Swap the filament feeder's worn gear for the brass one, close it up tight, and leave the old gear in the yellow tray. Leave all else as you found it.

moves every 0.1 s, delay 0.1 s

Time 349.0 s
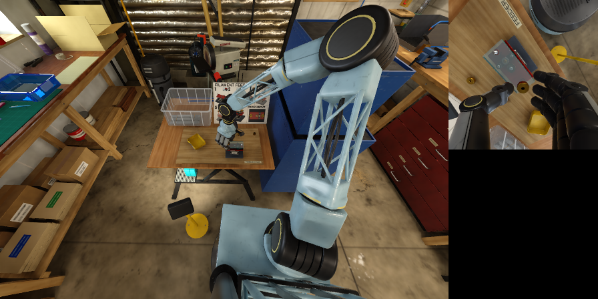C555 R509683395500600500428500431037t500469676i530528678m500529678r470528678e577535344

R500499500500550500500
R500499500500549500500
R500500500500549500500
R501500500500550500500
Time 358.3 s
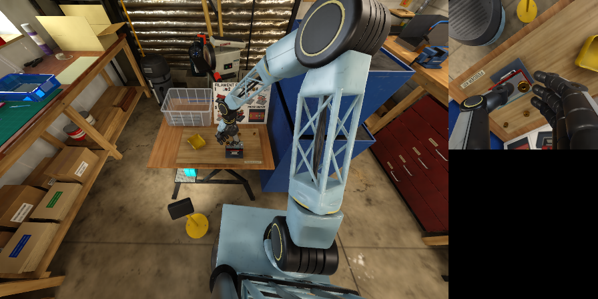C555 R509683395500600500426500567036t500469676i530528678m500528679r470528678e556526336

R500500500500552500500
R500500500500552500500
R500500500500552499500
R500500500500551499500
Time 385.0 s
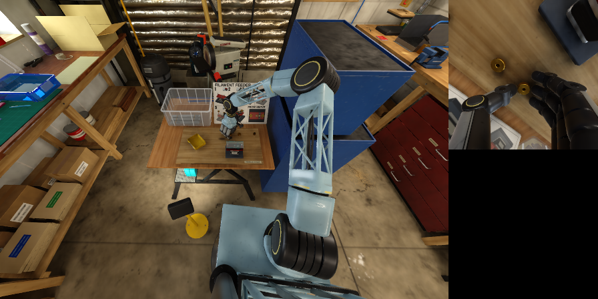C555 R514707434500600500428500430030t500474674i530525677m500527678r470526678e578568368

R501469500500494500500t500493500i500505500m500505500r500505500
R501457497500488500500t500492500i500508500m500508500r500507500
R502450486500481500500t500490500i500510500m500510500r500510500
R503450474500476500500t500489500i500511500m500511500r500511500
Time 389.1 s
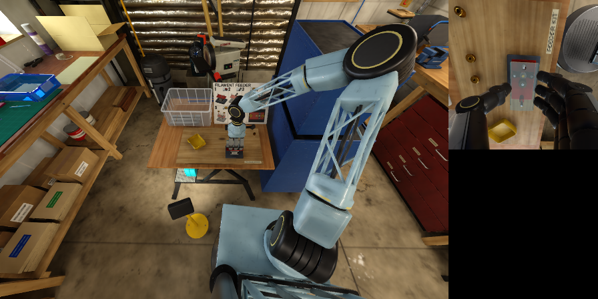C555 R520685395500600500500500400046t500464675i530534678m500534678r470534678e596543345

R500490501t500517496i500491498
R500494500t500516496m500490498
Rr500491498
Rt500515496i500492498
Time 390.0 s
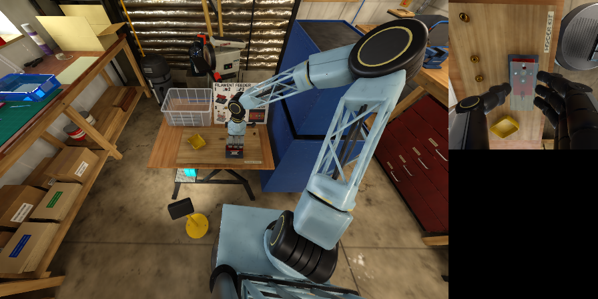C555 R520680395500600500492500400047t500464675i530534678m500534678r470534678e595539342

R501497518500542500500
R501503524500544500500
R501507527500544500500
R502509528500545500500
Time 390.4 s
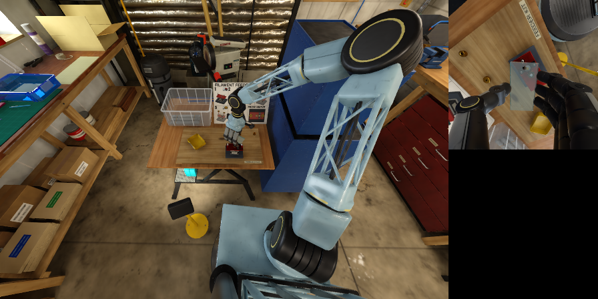C555 R521678403500600500437500422047t500464675i530534678m500534678r470534678e588536342

R502509528500545500500e481506511
R502508528500544499500e481507512
R502509528501544499500e479506511
R501509528501545499500
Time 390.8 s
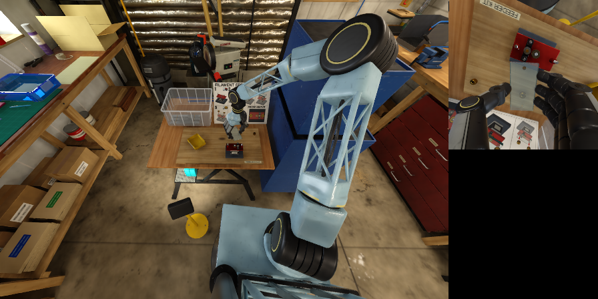C555 R521682415500600499402500479047t500464675i530534678m500534678r470534678e579539347

R501510526501545500500
R502513525501544500500
R502515522501544500500
R501517519500545500500
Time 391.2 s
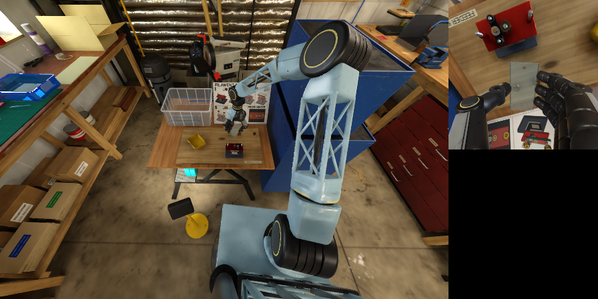C555 R522687426500600499410500544047t500464675i530534678m500534678r470534678e570543352

R501519515500545500500
R501522511501544499500
R501523508501542499500
R500523505501534500500
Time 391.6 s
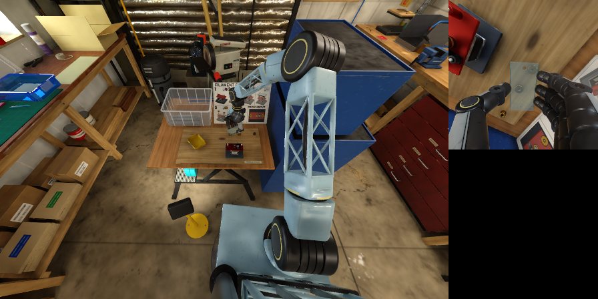C555 R522695433500600499458501591047t500464675i530534678m500534678r470534678e559547357

R500522502501524500500e489511508
R500515500501512500500
R501510500
R501505499500500500500
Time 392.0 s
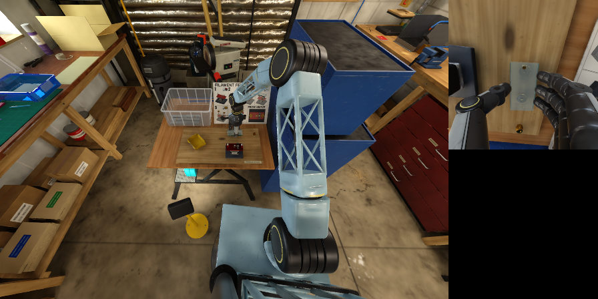C555 R522704434500600500494500600047t500464675i530534678m500534678r470534678e554552360

R500503499t500511498i500494499m500493499r500493499
Rt500504500i500498500m500498500r500498500
Rt500499500i500501500m500501500r500501500
R500501499
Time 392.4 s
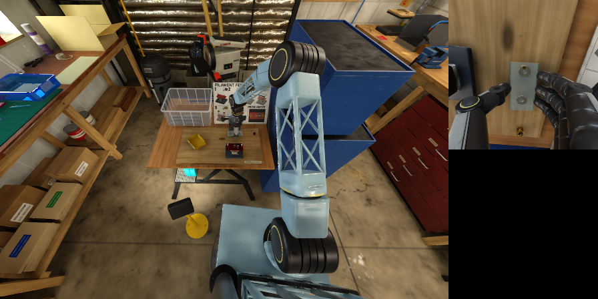C555 R523706434500600500495500600048t500463676i530534678m500534678r470534678e554553361

Ri500501500m500501500r500501500
Rt500499500i500501500m500501500r500501500
Rt500497500i500503500m500503500r500503500
Rt500493500i500507500m500508500r500508500
Rt500492500i500507500
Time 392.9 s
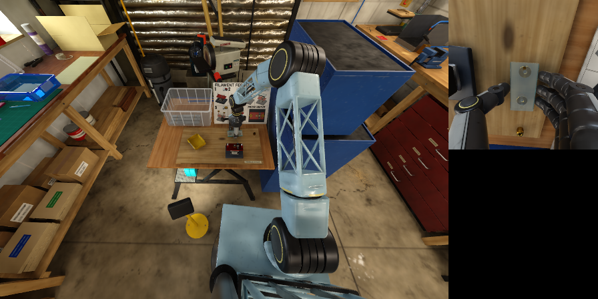C555 R523706434500600500494500600052t500461676i530537678m500536678r470536678e554553361

Rt500495500
hold
hold
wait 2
R500495500
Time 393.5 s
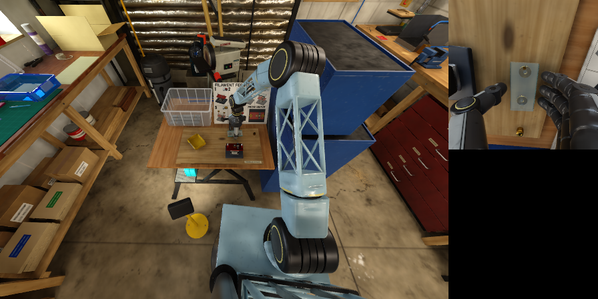C555 R523706434500600500494500600065t500455676i530543678m500543678r470543678e554553361

R500488500
R500477500
R500468500
R500458499
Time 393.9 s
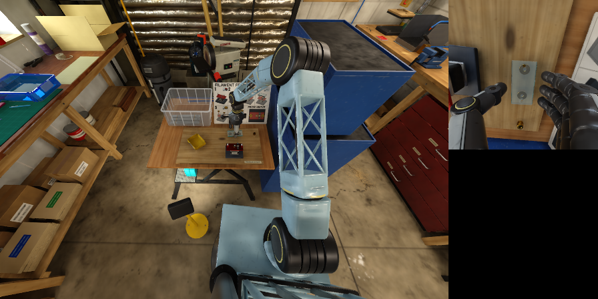C555 R522699434500600500494500600065t500455676i530543678m500543678r470543678e554550359

R501451498
R501450498
R500454499
R500461501
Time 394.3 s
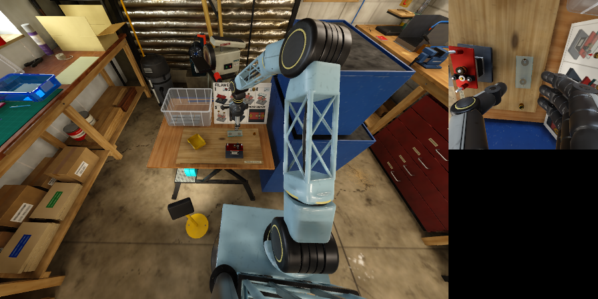C555 R523679434500600500495500600065t500455676i530543678m500543678r470543678e556539350

R501469502
R501479501
R501487500
R500494500
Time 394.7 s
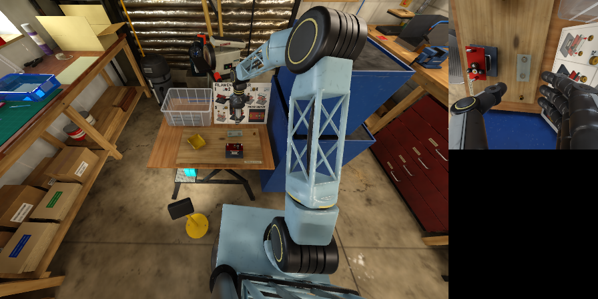C555 R523667434500600500494500600065t500455676i530543678m500543678r470543678e557533344

hold
R500500500
hold
hold
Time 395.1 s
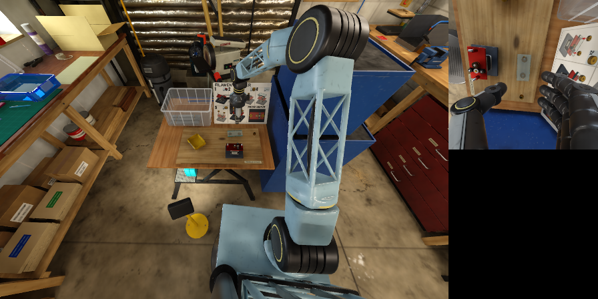C555 R523666434500600500494500600065t500455676i530543678m500543678r470543678e557533344

hold
Rt500497501i500504501m500502500r500504501
Rt500486504i500519502m500514503r500519501
Rt500469504i500554495m500530503r500554495
Rt500460500i500561488m500539500r500559489
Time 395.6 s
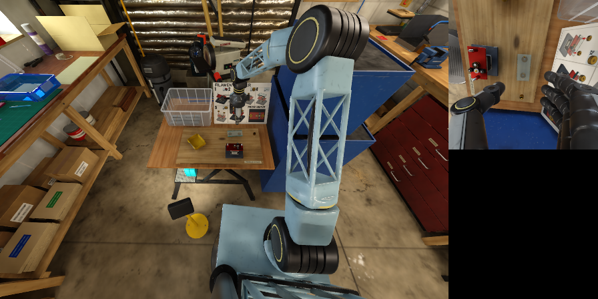C555 R523666434500600500494500600082t500447678i530556680m500552681r470556680e557533344

R500500500i500555479m500532497r500556478
Ri500529484m500518496r500528485
Rt500489497i500516488r500514491
Rt500494498i500508494r500508494
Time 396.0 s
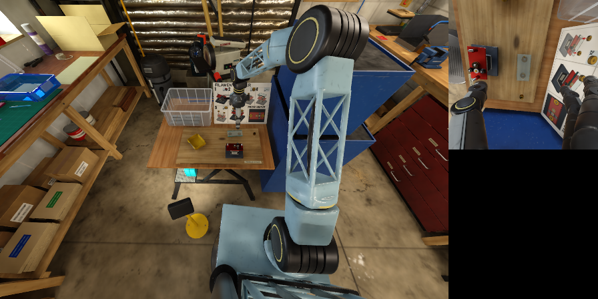C555 R523666434500600500494500600151t500414678i530617663m500588679r470617663e557533344

hold
R500501495t500502499m500497500
R499502487500501500500t500506499m500493500
R498502473t500509499m500490500
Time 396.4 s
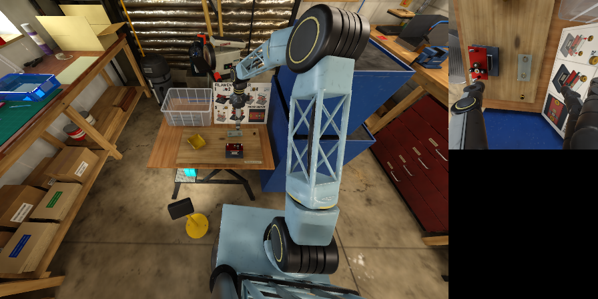C555 R523666432500600499495501600152t500410676i530625657m500588678r470625657e557533343

R497503457500501500500t500510500m500490500
R497504446500502500500t500510500m500490500e501476471
R497505443500502500500t500508500m500490500
R497510447500502500500t500507500m500490500
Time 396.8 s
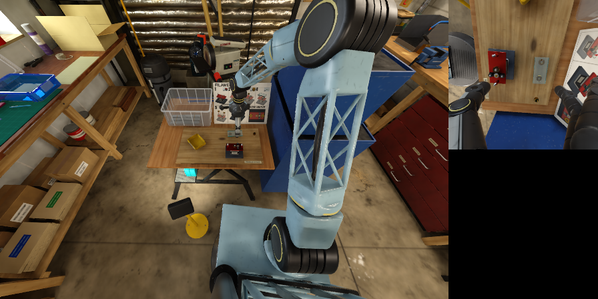C555 R522668414500600500497500600129t500422676i530625657m500574678r470625657e556525335

R497518453499502500500t500506500m500489500
R498524465499502500500t500506500m500489500
R498526481t500507500m500489500
R499522492499501500500t500508499m500489500
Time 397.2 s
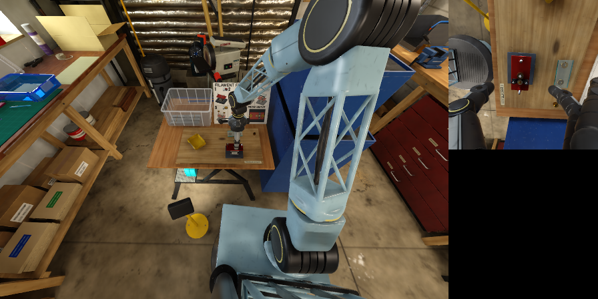C555 R521676396500600500500500600108t500429677i530625657m500561678r470625657e554520327

R500516497t500508499m500489500
R500508499t500509500m500489500
Rt500509500m500488500
Rt500509500m500488500
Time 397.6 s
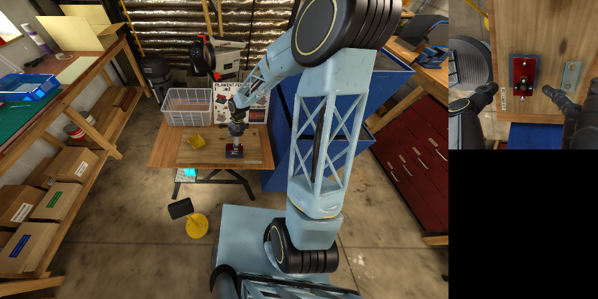C555 R521682395500600500501500600086t500438676i530625657m500548678r470625657e553522331

Rt500509500m500488500
Rt500509500m500489500
Rt500510500m500489500
Rt500511500m500494500
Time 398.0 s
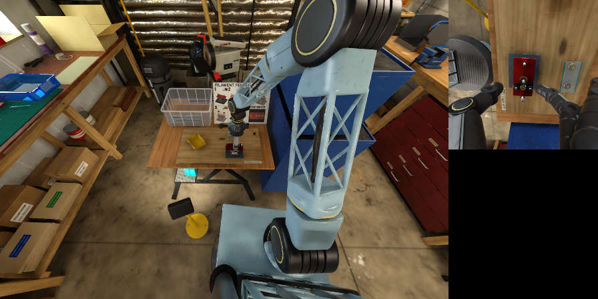C555 R521682395500600500501500600062t500449676i530625657m500533678r470625657e553522331

Rt500511500m500494500
Rt500512500m500495500
Rt500512500
Rt500512500
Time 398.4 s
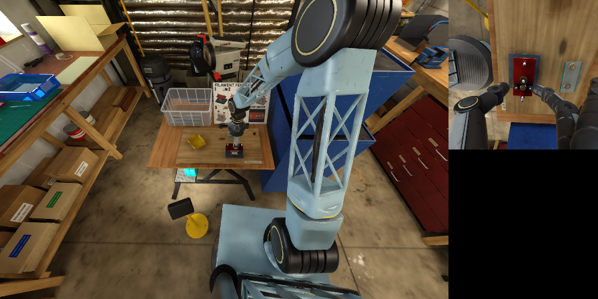C555 R521682395500600500501500600041t500461676i530625657m500526678r470625657e553522331

Rt500504499i500499501m500493498
Rt500512496i500496504m500480493r500497503
R500502500t500503500i500499500m500501500r500500499
R500506500t500503500m500502501r500500499
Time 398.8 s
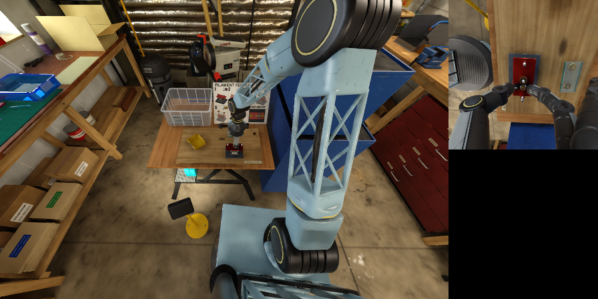C555 R521682395500600500501500600024t500470675i530624658m500517676r470624658e553522331

R500509500t500500501i500504496m500511503r500502498
R500510500i500503497
R500510500i500503497
R501509500t500500501i500503497
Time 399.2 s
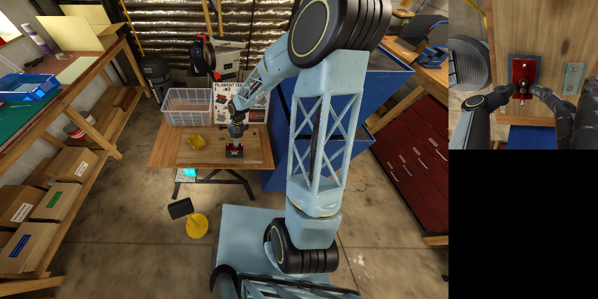C555 R520686395500600499501501600027t500473675i530620661m500523678r470625657e552524333

R501508500i500503497
R500507500i500506495
R499506500
R500504500i500505496
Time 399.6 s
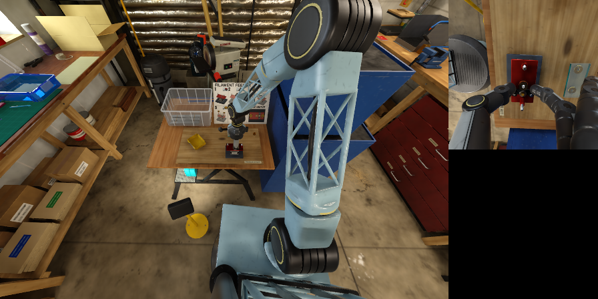C555 R521689395500600499501501600028t500473676i530620661m500524678r470625657e551526335

R500503500i500503497
R500502500t500501500
Rt500505500m500497501
R500500499t500506500m500494501
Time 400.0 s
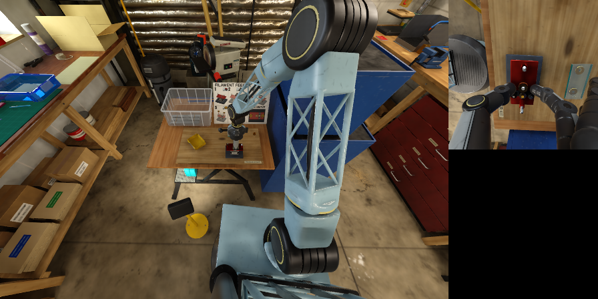C555 R521691395500600499501501600028t500473676i530624658m500524678r470625657e551527336

Rt500506500m500495500
R500500500t500506500m500494500
Rt500503499m500496498
Rt500509496i500495504m500485494r500495504
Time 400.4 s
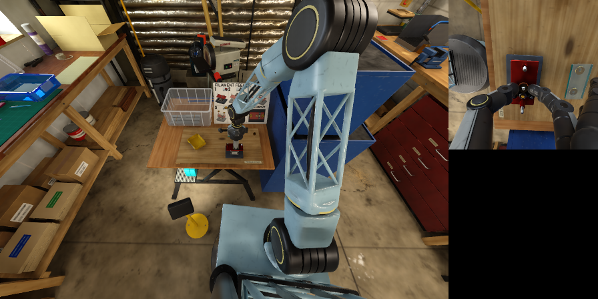C555 R521691395500600500501500600016t500480676i530625657m500519679r470625657e551527336

Rt500515493i500493506m500475489r500493506
Rt500518492i500493506m500472487r500492506
R500499500i500492506r500492506
R500498500i500492506m500472487r500492506
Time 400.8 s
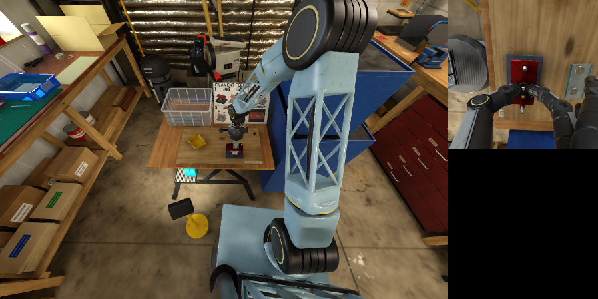C555 R521691395500600500501500600012t500481675i530618663m500517677r470617663e551527336

R500495500i500492505r500492505
R500492500i500492505r500492505
R500490500t500514494i500492505m500477489r500492505
R500488500t500509497i500492505m500485494r500492505
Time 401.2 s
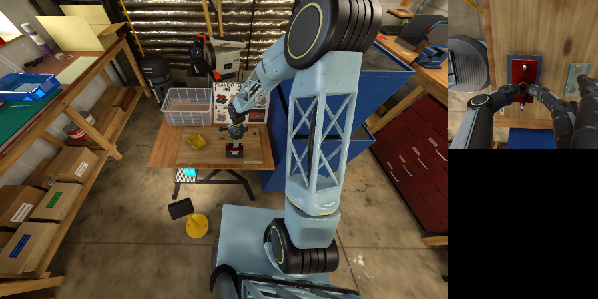C555 R521688395500600500501500600012t500481675i530608669m500517677r470607669e551526335

R500486500t500507498i500492505m500488496r500492505
R500484500i500492504r500491504
R501485500
R501488500m500487495r500496502
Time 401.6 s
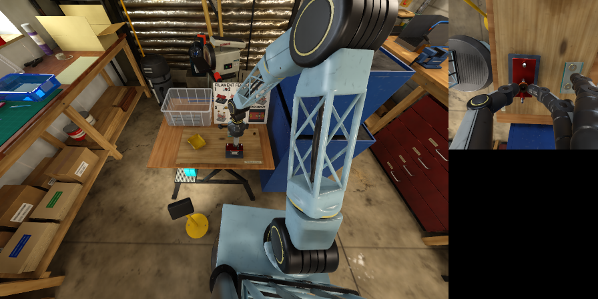C555 R520682395500600500501500600014t500481676i530598675m500517678r470597675e552523331

R500493500i500497501
hold
hold
R500500500
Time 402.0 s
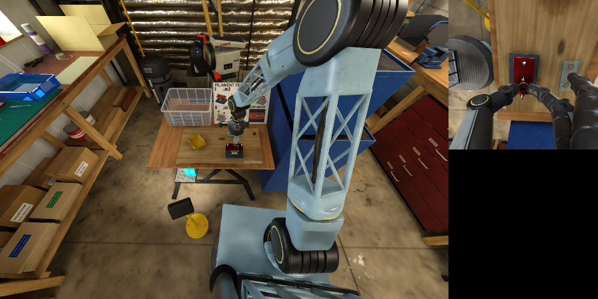C555 R521680395500600500501500600014t500480676i530594676m500517678r470595676e553521329

hold
R498495501
R494489502500499500500
R480491507
R463501512500499500500e486510513
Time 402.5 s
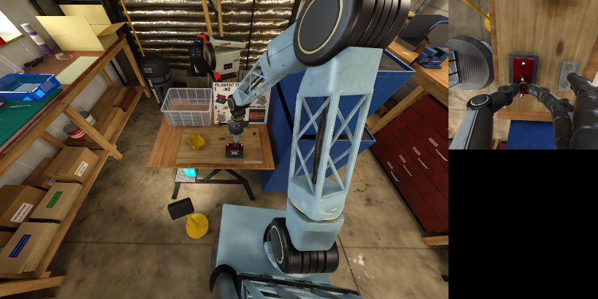C555 R519677395500600500500500600014t500480676i530594676m500517678r470595676e553520328

R451509517500498500500
R448511518500498500500t500509497m500486495
R447512517500498500500m500484494
R447514517501498500500t500510496m500483493
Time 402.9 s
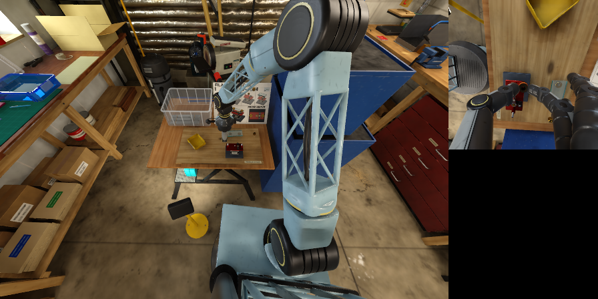C555 R504679400500600499498501600014t500481676i530594676m500517678r470595676e544526335

R448515517501498500500t500511495m500481492
R447513516501498501500t500513495m500479491
R448512517501498501500t500514494m500477490
R449511518501498501500t500515493m500475488
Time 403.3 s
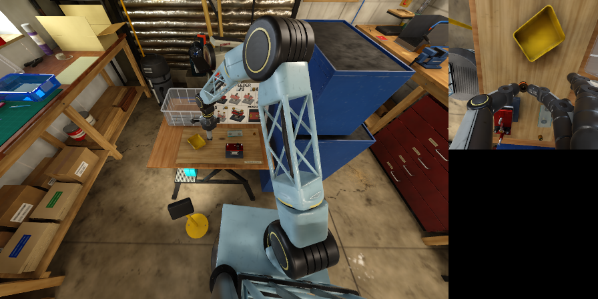C555 R478686409500600499495501600013t500481675i530594676m500517678r470595676e531537344

R457513515t500517493m500472487
R470515511501499500500
R484515506501498500500
R494512502
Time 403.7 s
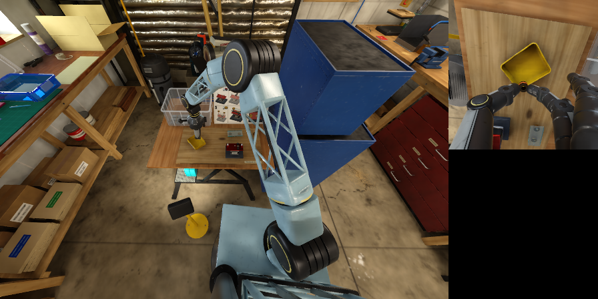C555 R460691415501600499493501600012t500482675i530594676m500517678r470595676e519548350

R500507500t500515494m500475488
Rt500509497i500499500m500484493r500499500
R501500500t500506498m500488495
hold
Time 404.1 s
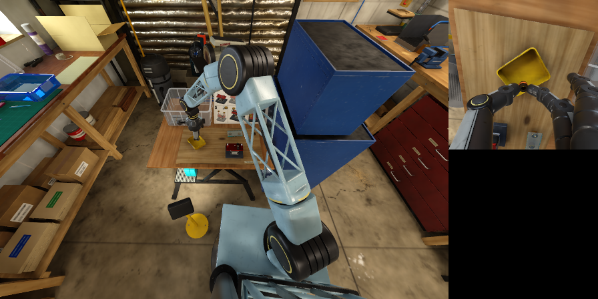C555 R458695415500600500492500600012t500481675i530594676m500517678r470594677e517551351

Ri500501500
R498503500500499500500
R494508499500496500500
R490513499500494500500e498512508
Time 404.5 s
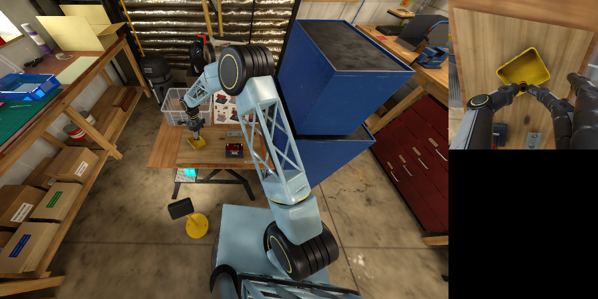C555 R458695416500600500491500600013t500481675i530594676m500517678r470594677e517551351

R489515500500493500500e497514509
R493515500500495501500e496512507
R497514500
R500511500
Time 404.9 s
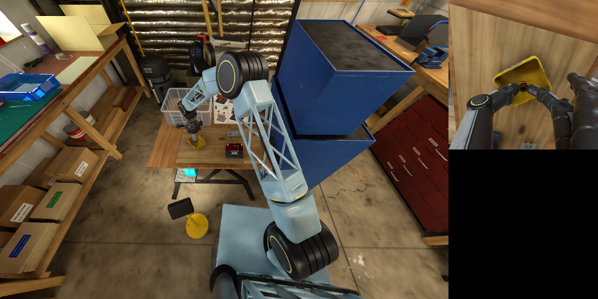C555 R454702415500600500482500598013t500481675i530594676m500517678r470594677e516556354

R500508500
R500506499
R500504499r500501500
Rt500503499m500494498
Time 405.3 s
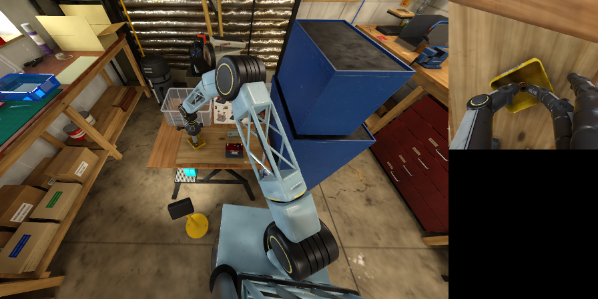C555 R454705415500600500482500598013t500481675i530594676m500517678r470594677e515558356

R500500500t500499500m500500501r500499500
Rm500501500r500499500
hold
Rt500499500m500501499
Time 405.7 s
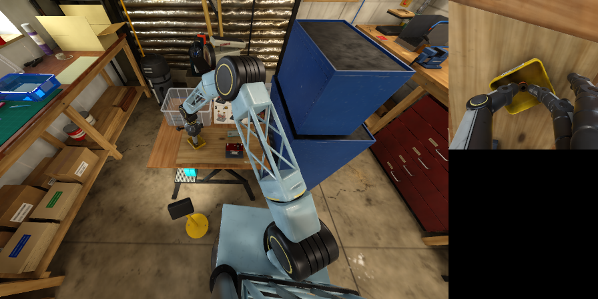C555 R454706415500600500482500598016t500479676i530594676m500518679r470593677e515559356

Rt500498500
Rt500494500i500504498m500506500r500504498
Rt500492500i500516492m500508500r500517491
Ri500520489r500520489
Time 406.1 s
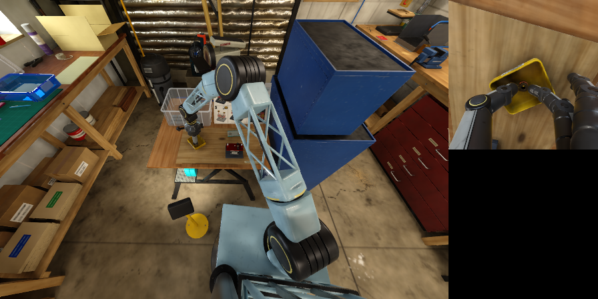C555 R454706415500600500482500598020t500477676i530595676m500520678r470594676e515559356

Ri500519488r500517490
Ri500513490r500513491
Ri500510492r500511491
Ri500507494r500508493
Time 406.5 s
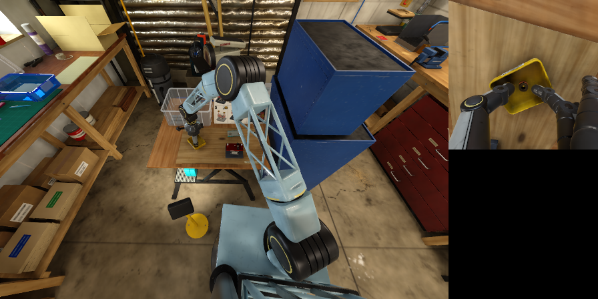C555 R454706415500600500482500598033t500471676i530617663m500527678r470616664e515559356

Rr500505496
hold
hold
R501492500
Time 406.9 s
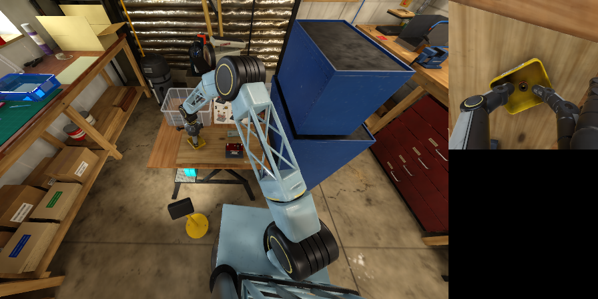C555 R454706415500600500482500598033t500471676i530624657m500527678r470625657e515559356

R501483500500501500500
R501477500500508500500
R501477500500517499500
R502477501500529499500
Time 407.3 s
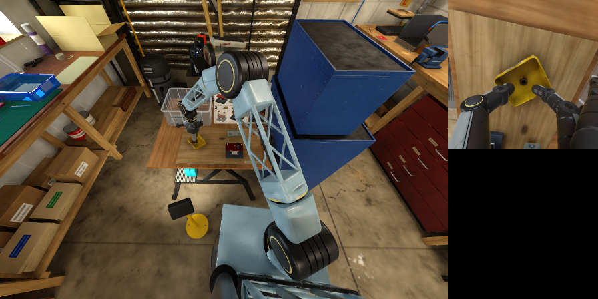C555 R454699415500600500491500600033t500471676i530624657m500527678r470624657e515555353

R506478501500539500500
R514480503500544500500
R522483505500542500500
R537490508500531500500e513487495
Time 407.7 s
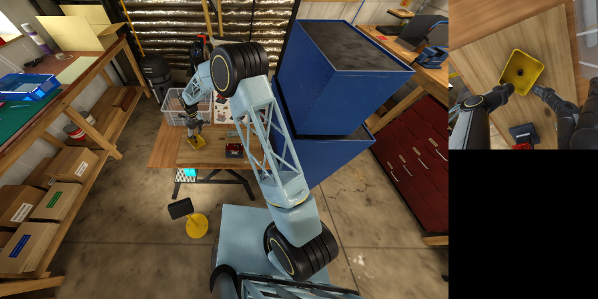C555 R458690416500600500547500588033t500471676i530624657m500527678r470624657e513548346

R552497510499520500500
R562503512499513500500
R563505511500509500500
R561504510500507500500
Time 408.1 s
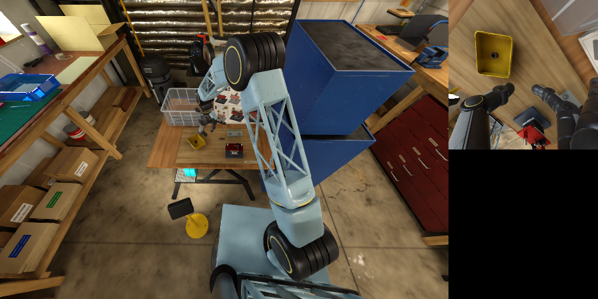C555 R477689420500600500569500572033t500471676i530624657m500527678r470624657e520543346

R560503510500507500500
R560503511500508499500
R561503511500508499500
R561503510500508500500
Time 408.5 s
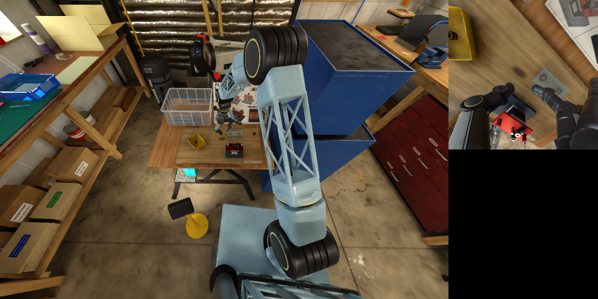C555 R506691426500600500578500562033t500471676i530624657m500527678r470624657e533540348

R562504509500508500500
R561504510500508500500
R559504512500508500500e530503507
R560503512500508499500e530505507
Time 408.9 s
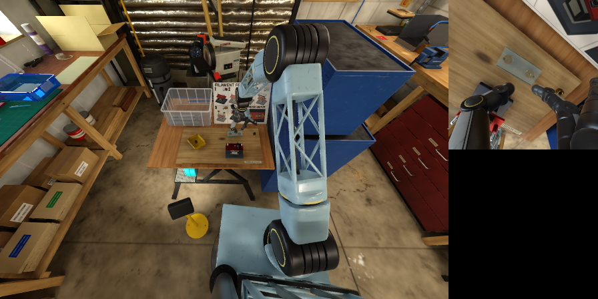C555 R532692430499600500585501553033t500471676i530624657m500527678r470624657e545540350

R559504510500508499500
R549509507500507500500
R536513505500505500500
R521513502
